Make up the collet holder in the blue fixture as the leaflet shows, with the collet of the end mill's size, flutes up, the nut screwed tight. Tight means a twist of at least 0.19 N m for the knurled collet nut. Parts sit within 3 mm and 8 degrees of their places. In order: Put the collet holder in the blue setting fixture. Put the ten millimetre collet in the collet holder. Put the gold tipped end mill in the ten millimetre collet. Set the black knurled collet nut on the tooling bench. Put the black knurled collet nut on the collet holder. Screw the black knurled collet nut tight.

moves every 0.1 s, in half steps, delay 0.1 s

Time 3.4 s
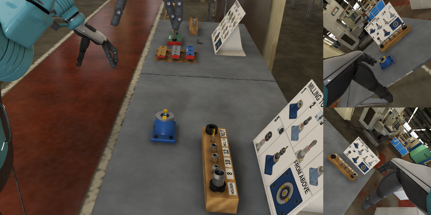C528 R494538414500600500600500502096t515488623i521606624m504606625e434544381 L449601516500600500400500498096t515512623i521394624m504394625e382574571

hold
hold
hold
B501499500
B507495500
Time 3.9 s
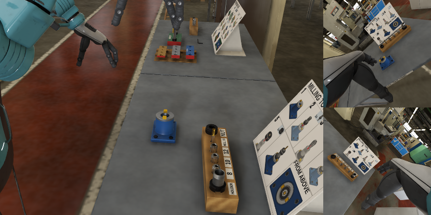C528 R494538414500600500600500502096t515488623i521606624m504606625e434544381 L449601516500600500400500498096t515512623i521394624m504394625e383574571

B517487500
B529477500
R507504493 B539470500
B544466500
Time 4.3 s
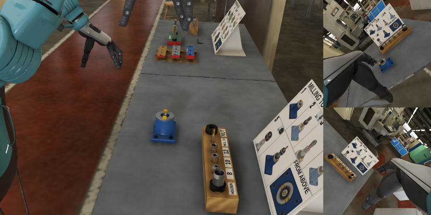C528 R503538407500600500600500502096t515488623i521606624m504606625e446544373 L458601509500600500400500498096t515512623i521394624m504394625e394574563

B544466500
B541469500
B534474500
B523482500
